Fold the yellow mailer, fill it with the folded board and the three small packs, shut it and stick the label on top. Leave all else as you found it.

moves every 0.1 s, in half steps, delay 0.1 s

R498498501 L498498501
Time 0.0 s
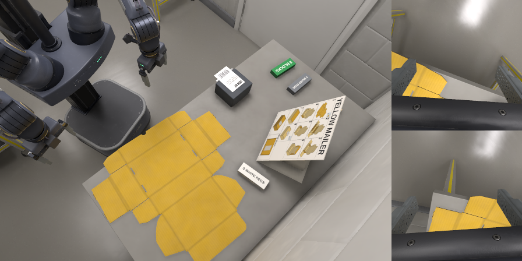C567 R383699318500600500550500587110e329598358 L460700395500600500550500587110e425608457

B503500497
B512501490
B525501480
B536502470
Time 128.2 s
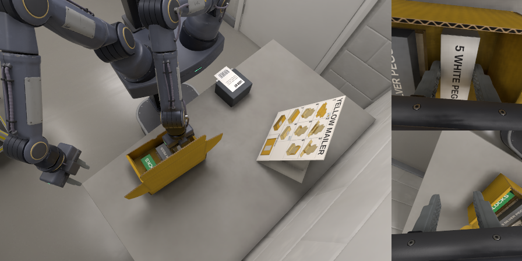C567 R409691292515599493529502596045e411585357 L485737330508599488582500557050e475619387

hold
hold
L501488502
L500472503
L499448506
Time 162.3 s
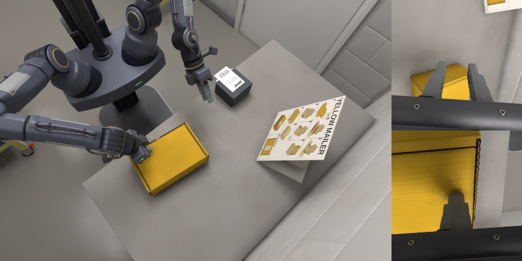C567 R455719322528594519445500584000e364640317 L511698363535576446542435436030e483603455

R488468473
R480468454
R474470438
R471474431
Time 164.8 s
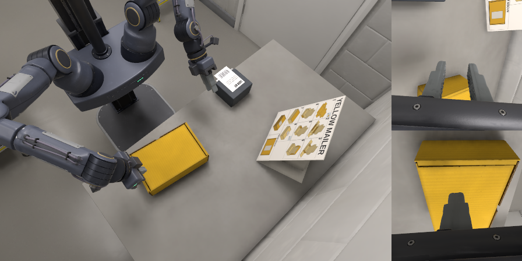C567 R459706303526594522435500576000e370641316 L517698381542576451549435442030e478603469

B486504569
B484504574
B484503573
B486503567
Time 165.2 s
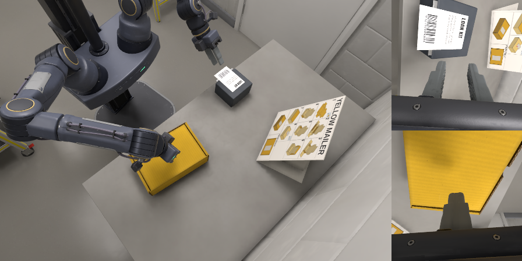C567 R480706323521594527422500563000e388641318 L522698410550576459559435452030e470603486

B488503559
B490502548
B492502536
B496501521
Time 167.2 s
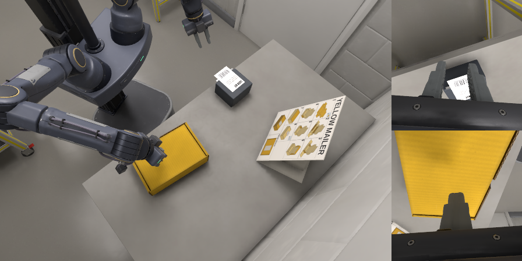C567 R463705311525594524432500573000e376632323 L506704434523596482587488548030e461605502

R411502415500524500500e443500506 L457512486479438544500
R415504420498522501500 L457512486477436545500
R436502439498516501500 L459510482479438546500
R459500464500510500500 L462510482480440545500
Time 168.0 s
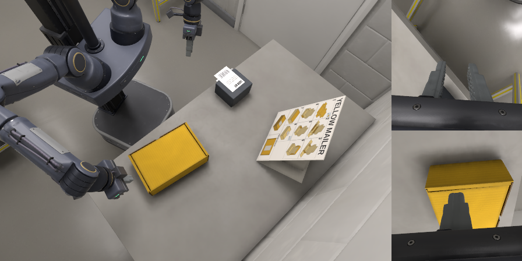C567 R443706292529594518446500584000e364632325 L492709426490589456509545589030e465607504

L541514481454448494500e528536555
L562516484452450480500e551568577
L575516487450448474500e580618602
L579512489447446471500e590660605
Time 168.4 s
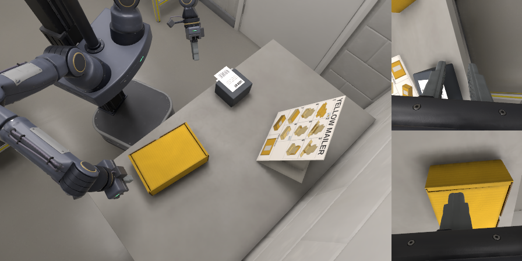C567 R443706292529594518446500584000e364632325 L501712422517570430482572567030e471615515

L577508493447446468500e587690586
L568502490452452470500
L552500493461462478500
R498498501 L533500496473474483500
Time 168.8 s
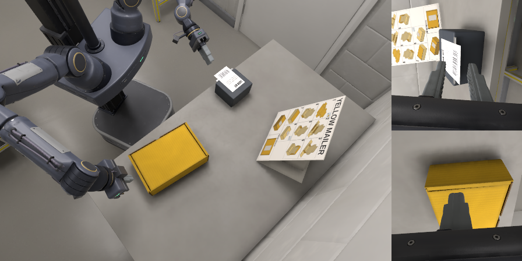C567 R443706292529594518446500584000e364632325 L517715420555536425480593530030e489652532

L516498500485486489500
hold
hold
L505506493500500500494
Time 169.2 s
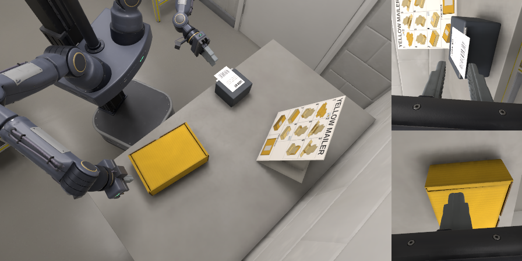C567 R443706292529594518446500584000e364632325 L520715420564526427483597519030e492668534

L513516487500500500490
L520524481500498500500
L523526478
L524516475500498500500
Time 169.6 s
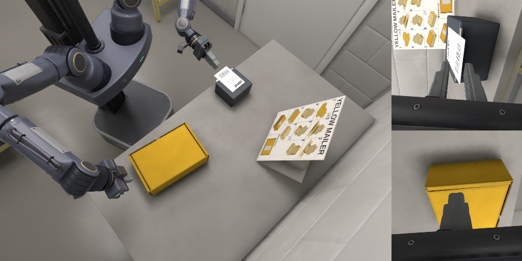C567 R443706292529594518446500584000e364632325 L524719416564526428483597519020e495672531

L522506476
L517500480
L511498488
L506498495
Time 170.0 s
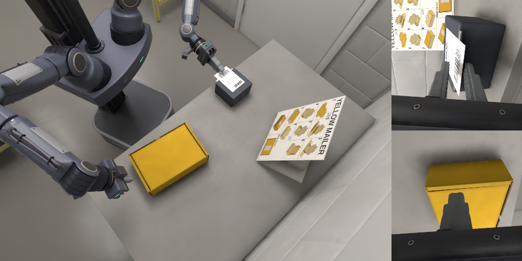C567 R443706292529594518446500584000e364632325 L528720412565526428483597519020e498674526

hold
hold
L498498501500500500480
hold
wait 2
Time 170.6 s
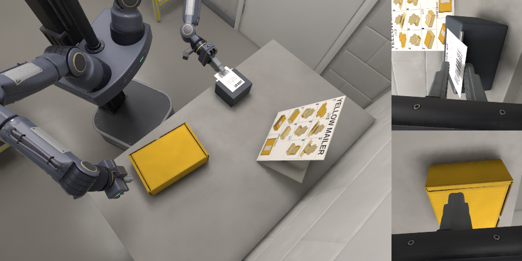C567 R443706292529594518446500584000e364632325 L529720411565526428482597519020e499674525

hold
hold
hold
hold
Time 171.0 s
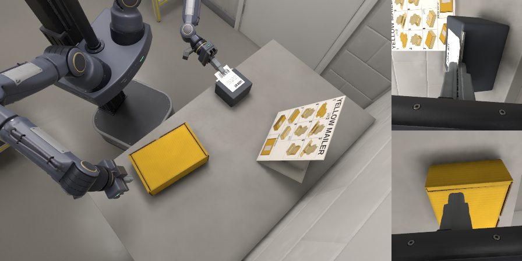C567 R443706292529594518446500584000e364632325 L529720411565525428483597519000e499674525

L498494501
L498486504
L497468505
L492454509
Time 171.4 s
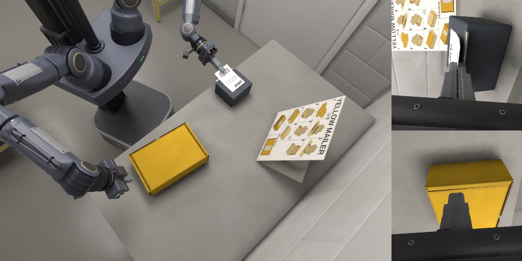C567 R443706292529594518446500584000e364632325 L529718411565526428483597519000e499672525

L489440515
L484436516
L476440499e487444497
L470448476
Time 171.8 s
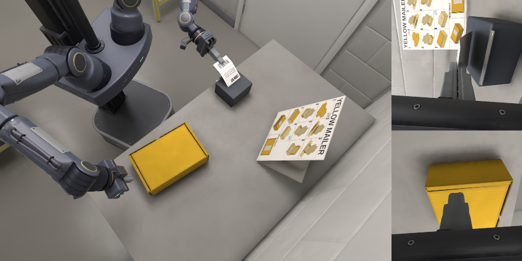C567 R443706292529594518446500584000e364632325 L526706413565526428482597519000e495659527

L464460444499502498500
L458470418
L454480411500502500500
L446486410
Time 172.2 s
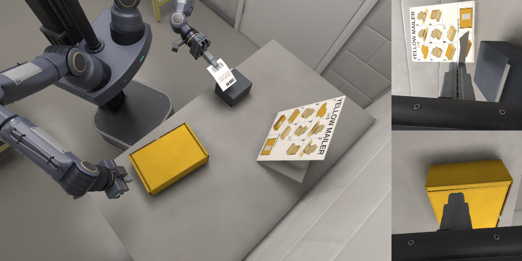C567 R443706292529594518446500584000e364632325 L518698400564526427483597519000e499653515

L440490412e530512383
L437494412e523518381
L437496415500502500500e512516383
L437496415e501516379
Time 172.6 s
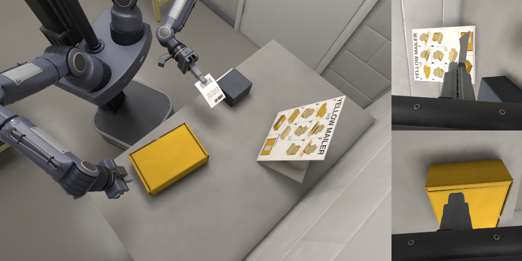C567 R443706292529594518446500584000e364632325 L506696380563526427483597520000e506654490

L435496413e493516379
L437498415e485512388
L437498415500502500500e476514393
L435496413500504500500e469514398
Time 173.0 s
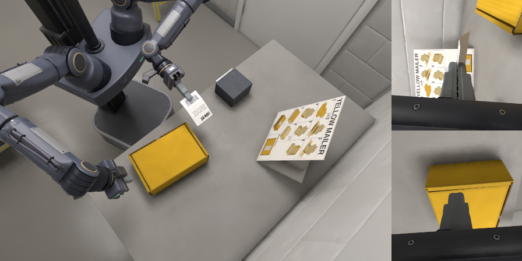C567 R443706292529594518446500584000e364632325 L492696361563526427483597520000e504657464

L437498412500506500500e466516406
L437500412499508498500
L438504413499512498500
L440506415500514500500
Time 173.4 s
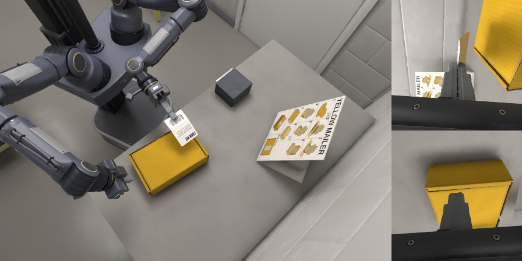C567 R443706292529594518446500584000e364632325 L479696341560526424485597521000e497660443

L442512415498512501500
L447514424498510501500e460528442
L458512441500510500500
L472508463
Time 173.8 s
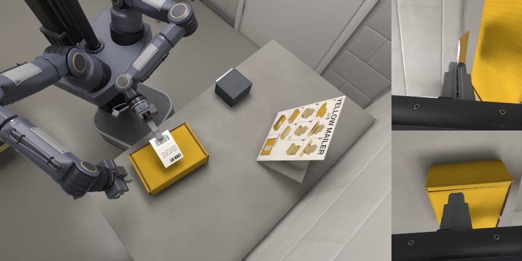C567 R443706292529594518446500584000e364632325 L467699323553526419486597522000e487664429

L488502486
L496500498
hold
hold
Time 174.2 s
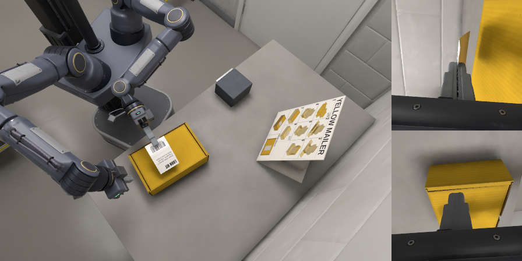C567 R443706292529594518446500584000e364632325 L465700320552526419486597522000e484666425

hold
hold
L501496504
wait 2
L500498503
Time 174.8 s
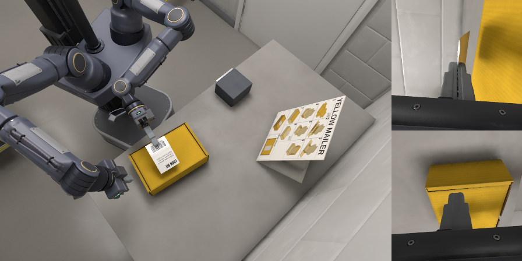C567 R443706292529594518446500584000e364632325 L465700320552526418486597522000e484665425

hold
R501498504 L500500503
R517498512 L500508503
R539498519 L501520502
R574498532 L501534502
R600500545 L500544503
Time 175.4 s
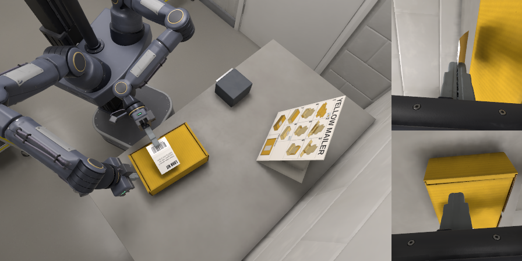C567 R449706294529594518446500584000e367632325 L465703320552526419486597522000e484667425

R609510550 L495546507
R599524547500502500500e573530481 L492542512
R575540539e557534481 L490534513
R546550527 L493522511
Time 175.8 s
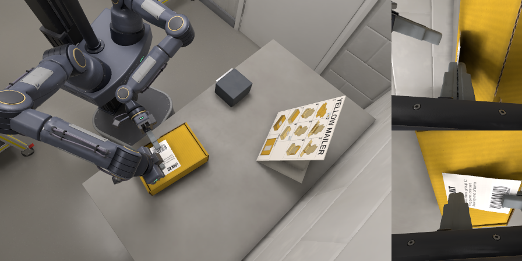C567 R472710304529594519446500584000e382636321 L464713321552526418486597522000e484672424

R521546516 L496512508
R506538508
R498524504
R498512504 L498498501
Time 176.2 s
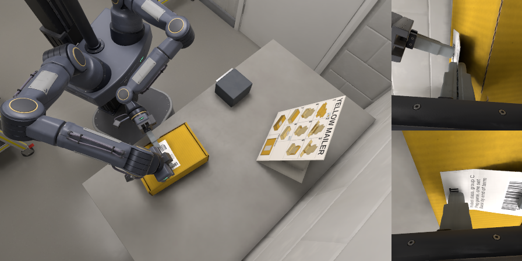C567 R476719307529594518447500585000e387641318 L464716322552526418486597522000e484674424

R497512503
hold
R497502503
R497494505
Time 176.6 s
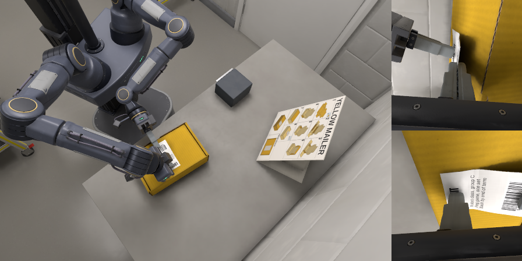C567 R476719307529594518447500585000e387641318 L464716322552526419486597522000e484674424

R490484516
R482478528
R479486534
R480498532
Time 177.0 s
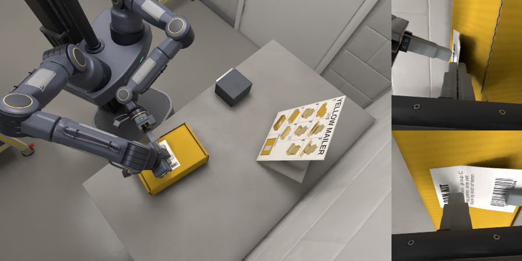C567 R474717310529594518447500585000e385638320 L464716322552526419486597522000e484674424

R485510523
R492518512 L498498504500502500514
R497520505
R497518505
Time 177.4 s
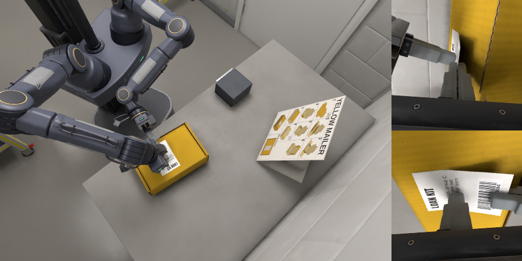C567 R471718314529594518447500585000e383636321 L464716322551527418486596523000e484674424

R498520504
hold
hold
L501500504
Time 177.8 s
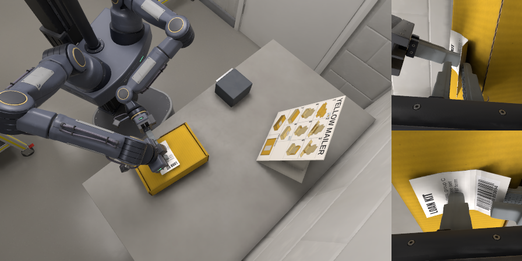C567 R471719314529594518447500585000e383637321 L463715322551526418486597522014e484674424

L495500512
L491496523500500500516
L498490538
L511488551e528496531
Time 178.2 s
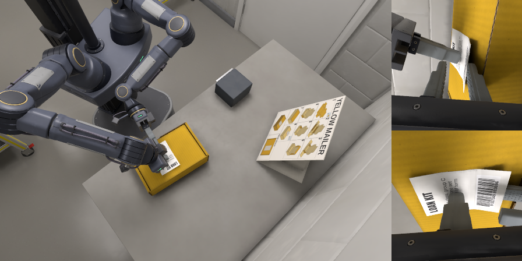C567 R471719314529594518447500585000e383637321 L463715327551526418486597522030e486673426

L532478551e536488543
R500510503 L554470549
R500502503 L564468546
R498494507 L567468546
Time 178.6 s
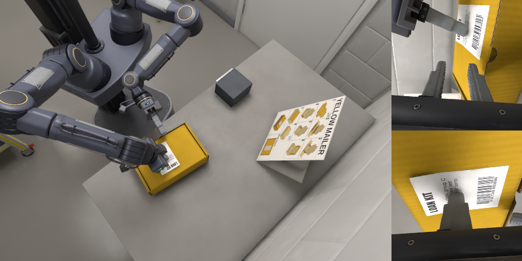C567 R471719314529594518447500585000e383637321 L473709337551526418486597522030e495668438

R491488518 L563468544
R483484530e482484510 L559470542
R477488538e479482509 L545476532
R475498536e482484510 L528486521
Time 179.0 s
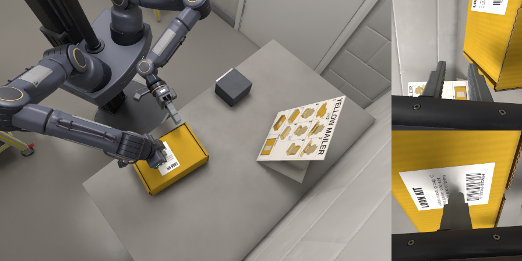C567 R469717318529594518447500585000e381634322 L484704345551526418486597522030e500663449

R482508528 L515492511
R488516517
R496516508
R498514507
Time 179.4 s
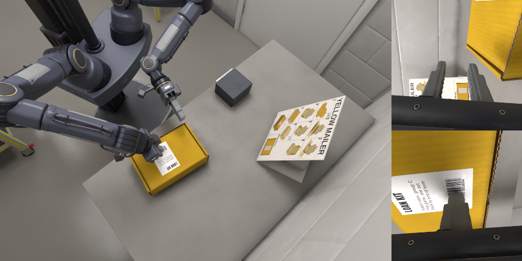C567 R465720323529594518447500585000e378632324 L487703346551526418486597522030e502661453

R498512504
hold
hold
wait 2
R498504504 L501494507500500500530
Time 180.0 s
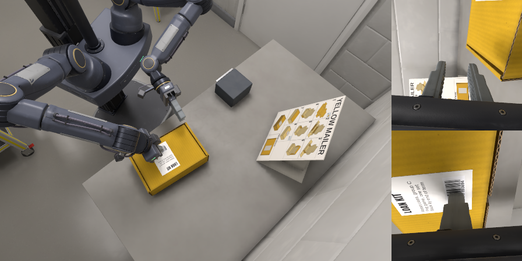C567 R465720323529594518447501585000e378632324 L487703346551526418486597522030e502662453

R498494504501500502540 L504490515
R486474502500500500540 L509482526
R469452497500500500540 L512476537
R441440489500500500540 L515472543
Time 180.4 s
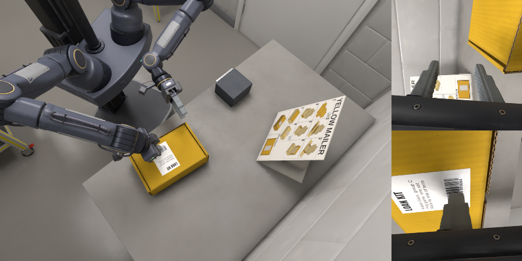C567 R464716323529594518447500585000e377631325 L489700350551526418486596523056e502660456

R421436483500500500540 L516474544e508484548
R404436479500500500540 L516474544
R398434478500500500538e433452566 L516474544
R398436478 L516472541
